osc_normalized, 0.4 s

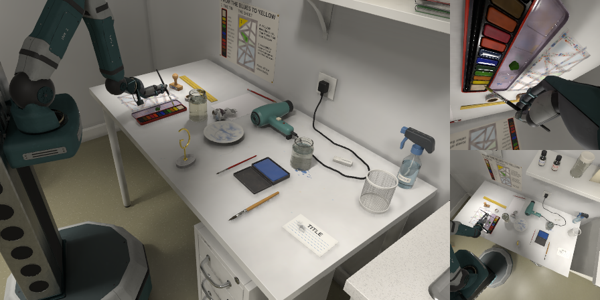R 481 306 77, 98 20 -1, -15 71 -69, 3, tips 15 37 124, 24 54 126, 7 55 125. Base. Camera 255 -1044 717, 28 76 -58, 94 -34 1

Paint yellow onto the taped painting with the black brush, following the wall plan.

[0.022, -0.030, -0.045, -0.002, -0.001, -0.028, 1.00, 0.000, 0.000, 0.000, 0.000, 0.000, 0.000, 0.000, 0.000, 0.000, 0.000, 0.000, 0.000]
